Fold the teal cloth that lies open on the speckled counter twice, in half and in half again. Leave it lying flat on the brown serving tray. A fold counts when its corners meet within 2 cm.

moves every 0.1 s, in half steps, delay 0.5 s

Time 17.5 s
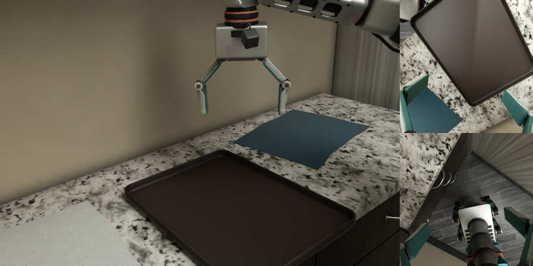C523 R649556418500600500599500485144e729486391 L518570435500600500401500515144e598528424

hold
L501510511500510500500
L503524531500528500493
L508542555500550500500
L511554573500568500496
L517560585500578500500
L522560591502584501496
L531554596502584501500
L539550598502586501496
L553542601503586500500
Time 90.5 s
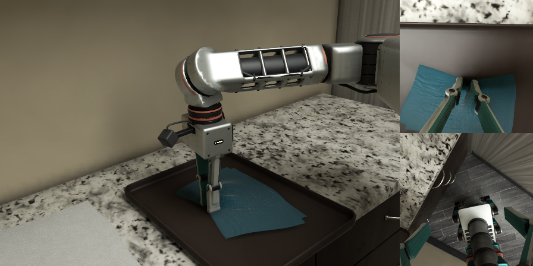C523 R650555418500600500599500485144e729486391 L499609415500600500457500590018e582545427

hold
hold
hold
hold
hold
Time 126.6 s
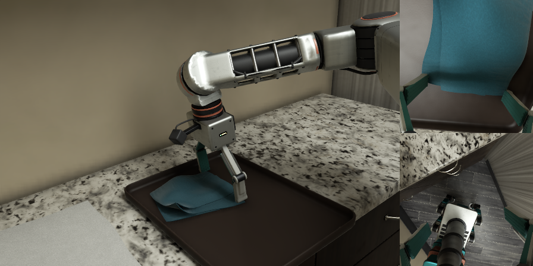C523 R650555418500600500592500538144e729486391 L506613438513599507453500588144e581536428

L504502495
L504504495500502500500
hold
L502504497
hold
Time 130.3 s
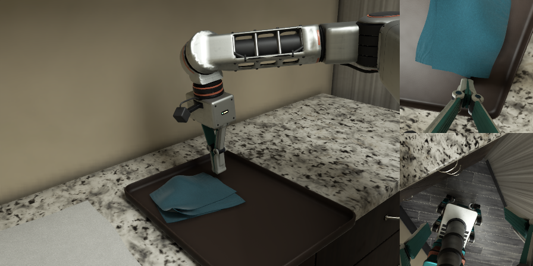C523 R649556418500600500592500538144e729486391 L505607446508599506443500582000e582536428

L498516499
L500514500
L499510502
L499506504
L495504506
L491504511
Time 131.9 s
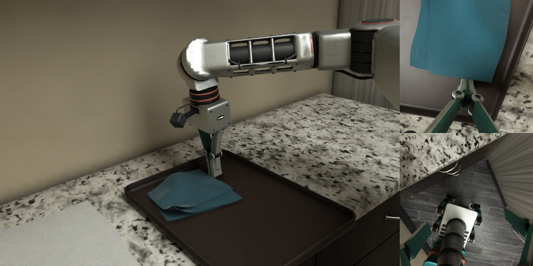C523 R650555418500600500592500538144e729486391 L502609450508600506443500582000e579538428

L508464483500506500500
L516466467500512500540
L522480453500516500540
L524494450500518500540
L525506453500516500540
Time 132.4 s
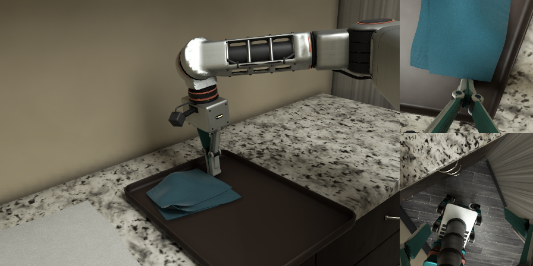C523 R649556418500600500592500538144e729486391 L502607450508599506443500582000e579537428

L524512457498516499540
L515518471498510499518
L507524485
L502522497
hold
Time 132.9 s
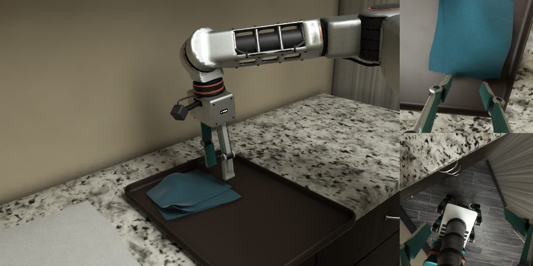C523 R649555418500600500592500538144e729486391 L506604441508599506452499588086e584532427

hold
hold
hold
L500506500500502500500
L500512500
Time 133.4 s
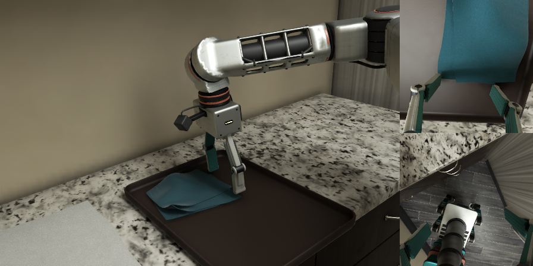C523 R649556418500600500592500538144e729486391 L508608438509599505456500590104e586533427

L500516500
L500514500500502500495
L499508502
L499502504500500500490
L498504506500500500500
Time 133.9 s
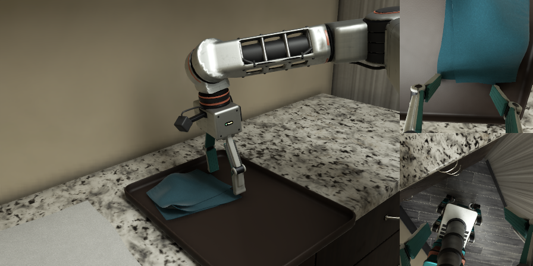C523 R650555418500600500592500538144e729486391 L508609438509599504457500590104e586534427

L497504508500500500492
L497504508
L497506508500500500495
L497504508
L495506506
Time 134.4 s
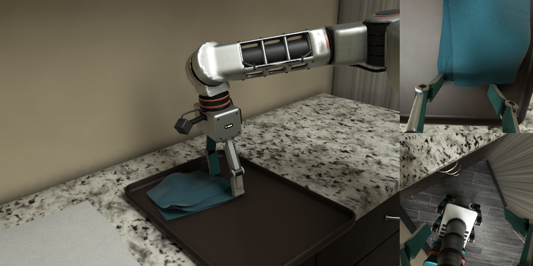C523 R650555418500600500592500538144e729486391 L508610438509599504457500590094e585535427

hold
hold
hold
hold
L498506503500500500506
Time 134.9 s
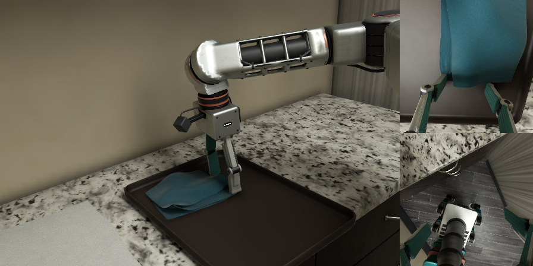C523 R650555418500600500592500538144e729486391 L507609439509600504457500590083e585535427

L498506506500500500511
L497508508500498500500
L497508508501498498516
L496506505
L496506505500498500504
L495506506500498500500
L495506506
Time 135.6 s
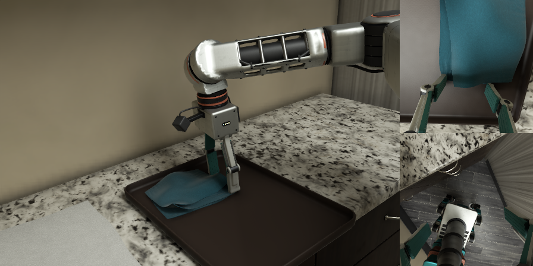C523 R650555418500600500592500538144e729486391 L507610441509600504457500590094e584535427

hold
hold
hold
hold
L502506497
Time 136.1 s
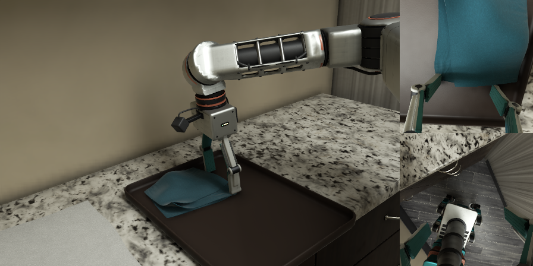C523 R650555418500600500592500538144e729486391 L506610442509600504456500590103e583536427

L507506491500502500500
L510506485500504500500
L513504480500506500500
L516504477
L516504477498506499500
L513504480
L511504483498504499500
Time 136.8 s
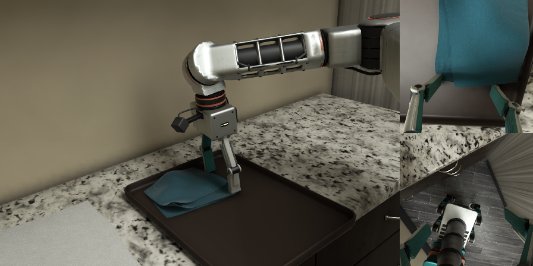C523 R650556418500600500592500538144e729486391 L507610441509600504457500590103e584536427

L507504488
hold
hold
hold
L501494498
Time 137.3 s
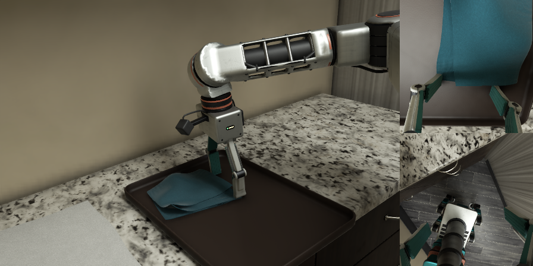C523 R650555418500600500592500538144e729486391 L510610436509600504460500592103e587535427

L501482498e500478500
L500470500
L499464502500498500485
L490468515500488500500
L479480529500474500469
L471492543500464500500
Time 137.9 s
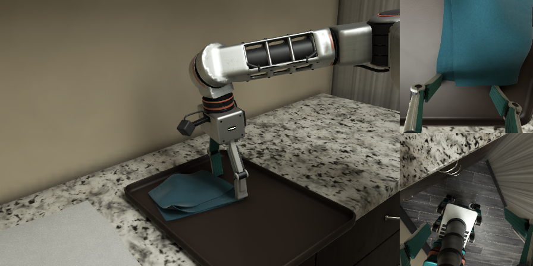C523 R649556418500600500592500538144e729487391 L510610436509600504460500592103e588534427

L469498549500460500473
L470498550500458500500
L470500548500458500483
L470500548502460501500
L472502542503464500500
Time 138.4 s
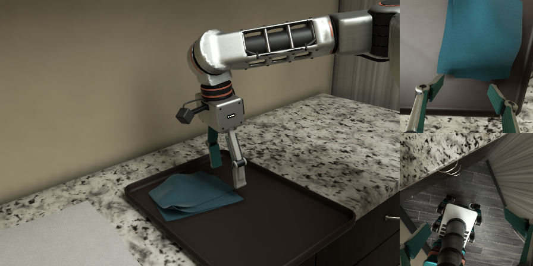C523 R649555418500600500592500538144e729487391 L507604440508600505449500586072e585532427

L482500529503476500500
L492500514
hold
hold
hold
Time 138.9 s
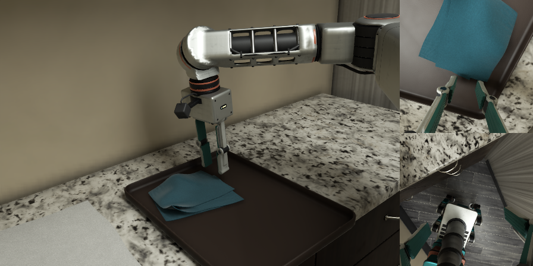C523 R649555418500600500592500538144e729487391 L501604449507600506428501569042e579538428

L498510503503506500500
L495520506504512498500
L493528505
L496526502501506498500
L500520500
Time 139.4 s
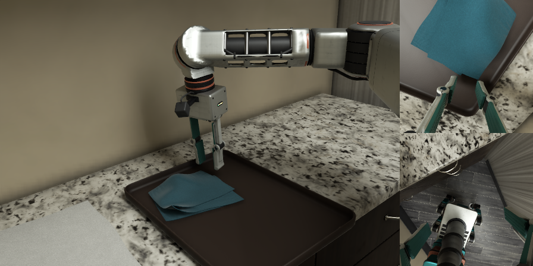C523 R649555418500600500592500538144e729487391 L500604452507599508422500563042e578539428

L500514500
L500508500
L500506500500500500496
L499506502500498500500
L498506503500496500494
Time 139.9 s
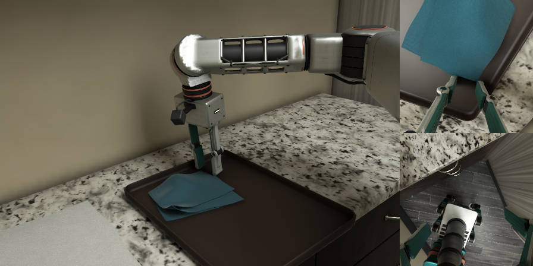C523 R649556418500600500592500538144e729487391 L499608453508599509426500567042e576541428

L495506506500494500500
L495504506500494500495
L495506506500492500500
L496504505500492500496
L495506506502490501500
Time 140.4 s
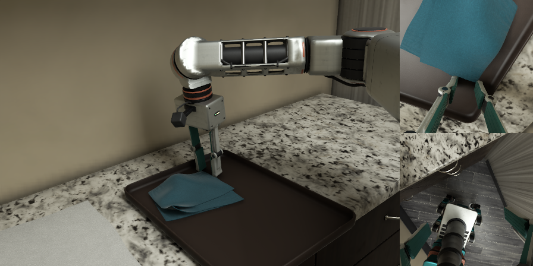C523 R650555418500600500592500538144e729487391 L499609453508599509426500567034e576542428

L495506506502490501500
hold
L498506503500496500500
hold
hold
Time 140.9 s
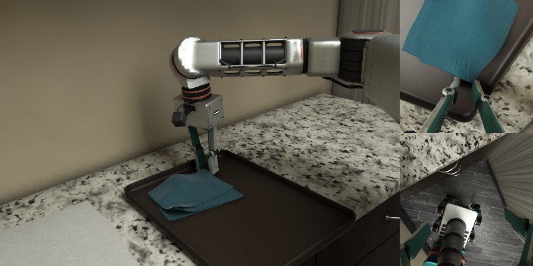C523 R650555418500600500592500538144e729487391 L498609454507599509421500562026e575543428

hold
L499506502500494500495
L496506505500488500490
L495506506500480500490
L495504506500476500497
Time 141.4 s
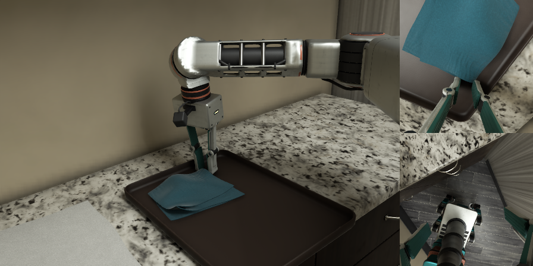C523 R650555418500600500592500538144e729487391 L498609455507599509420500560026e575544428

L495506506500470500500
L495506506502466501500
L496504505502474501500
hold
L499506502501496498500
hold
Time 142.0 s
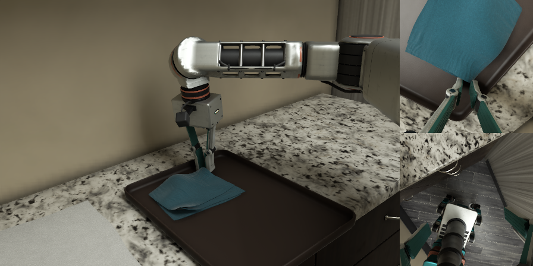C523 R650555418500600500592500538144e729487391 L497609456506599510412500548014e574546428

hold
hold
hold
L502504501500508500500
L502504501500518500500
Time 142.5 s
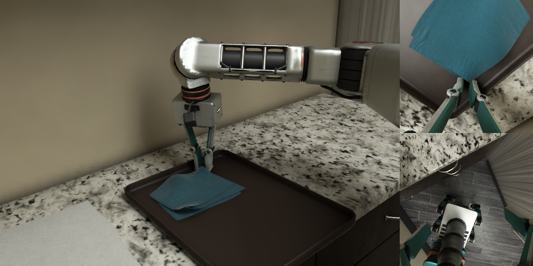C523 R650555418500600500592500538144e729487391 L496609456505599511407500538014e575548428

L503506502500526500500
L503506502500528500500
L503506502500528500500
L502506501500526500500
L502506501500518500500
L500506500500510500500
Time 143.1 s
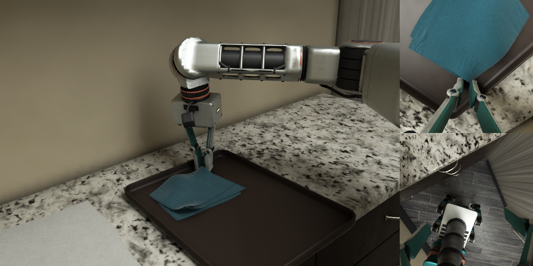C523 R650555418500600500592500538144e729487391 L496609456505599511410500543014e574547428

hold
hold
hold
L500498500
L500492500500500500508
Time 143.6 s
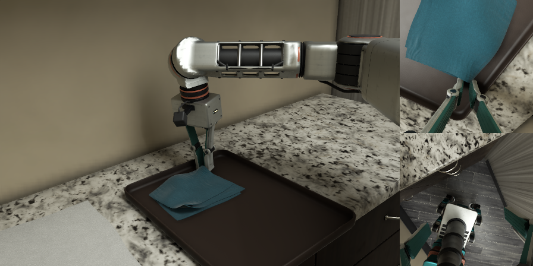C523 R650555418500600500592500538144e729487391 L497609456507599510419500559014e573545428

L499484502500492500500
L500476503500486500517
L503466500
L504462498
L504470498
hold
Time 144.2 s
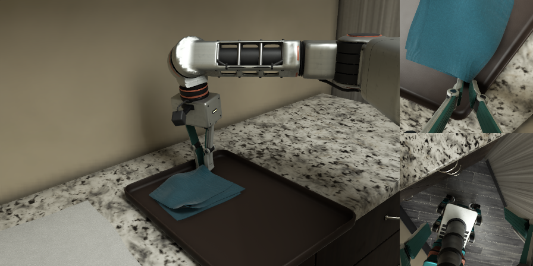C523 R649556418500600500592500538144e729487391 L497608456507599510419500558022e573544428

hold
hold
L510502487500512500513
L522502476497526500526
L532502467497536500500
